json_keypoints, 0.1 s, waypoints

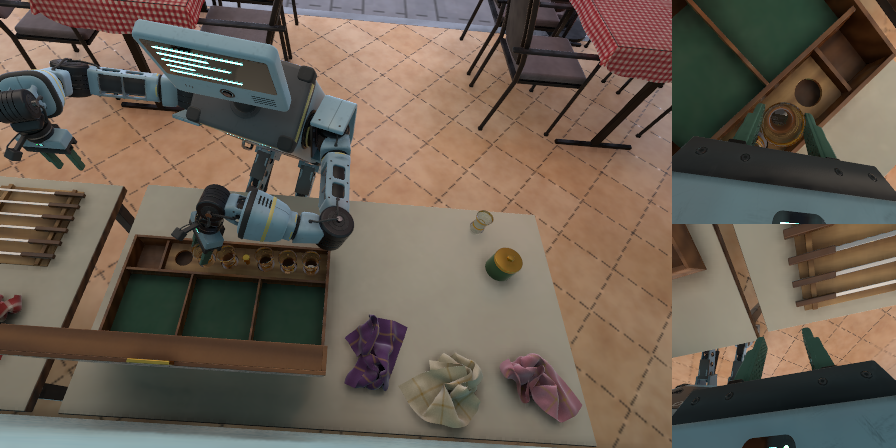R 492 -391 203, 0 0 -100, 29 -96 0, 50. L 562 29 93, 34 -26 -90, -62 -79 0, 52. Base. Camera 855 486 1022, -49 -12 -86, -34 94 6
{"right": {"points": [492.2, -391.6, 323.1, 481.6, -358.1, 203.2, 502.0, -424.8, 203.1]}, "left": {"points": [521.7, 60.6, 201.4, 539.6, 0.7, 92.8, 584.3, 57.4, 92.9]}, "base": [0.0, 0.0, 0.000]}

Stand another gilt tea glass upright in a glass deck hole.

{"right": {"points": [491.5, -392.6, 322.9, 481.3, -358.2, 203.2, 501.7, -424.9, 202.6]}, "left": {"points": [521.6, 59.4, 194.2, 540.8, 1.2, 85.3, 583.3, 56.4, 85.6]}, "base": [-0.1, 0.1, 0.000]}
